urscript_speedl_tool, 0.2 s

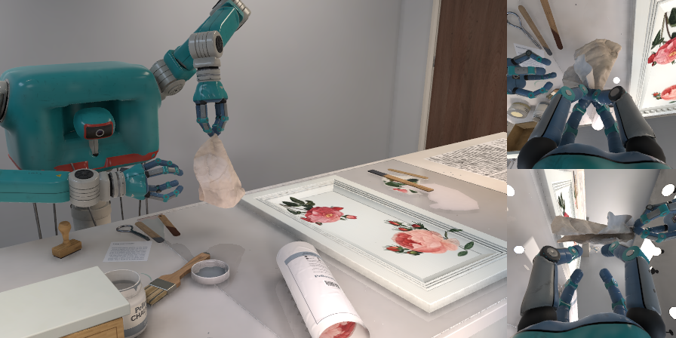R -187 412 1215, 91 3 40, 30 -71 -64, 38, tips 0 -25 123, 27 0 123, 0 26 123, -27 0 123. L -99 313 1283, 8 98 -19, 44 14 89, 0, tips 0 2 119, 3 0 118, 0 -8 121, -6 0 121. Camera 566, 0 30 95, 100 -1 0

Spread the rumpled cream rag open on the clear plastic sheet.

speedl(in_tool([0.018, 0.027, 0.019, 0.15, -0.01, -0.02]), a=5) # right
rq_move(212) # right
set_thumb([0.000, 0.031, -0.010]) # right
set_index([-0.030, 0.000, -0.012]) # right
set_middle([0.000, -0.035, -0.015]) # right
set_ring([0.024, 0.000, -0.012]) # right
speedl(in_tool([0.000, 0.000, 0.000, 0.00, 0.00, 0.00]), a=5) # left
rq_move(255) # left
set_thumb([0.000, 0.000, 0.000]) # left
set_index([0.000, 0.000, 0.000]) # left
set_middle([0.000, 0.000, 0.000]) # left
set_ring([0.000, 0.000, 0.000]) # left
